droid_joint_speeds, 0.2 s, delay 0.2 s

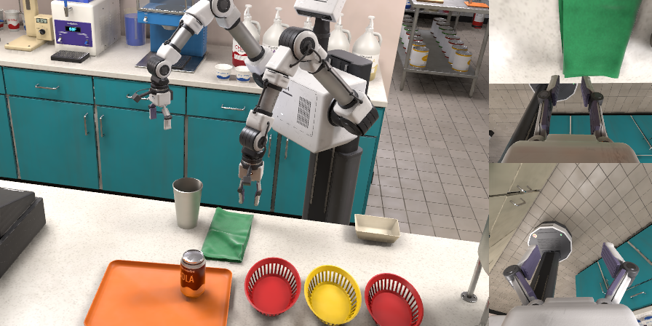R joints 146 5 102 -6 -44 2, 549 -281 1050, 0 0 -100, 0 -100 0, 96. L joints 141 -10 116 17 -26 33, 493 203 962, 0 0 -100, 67 -74 0, 36. Torso joints 669. Camera 1460 1384 1904, -55 -69 -47, -80 60 6

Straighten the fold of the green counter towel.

[0.00, 0.00, 0.00, 0.00, 0.00, 0.00, 0.00, -0.01, 0.01, 0.03, 0.01, 0.04, -0.02, 0.63, 0.000]
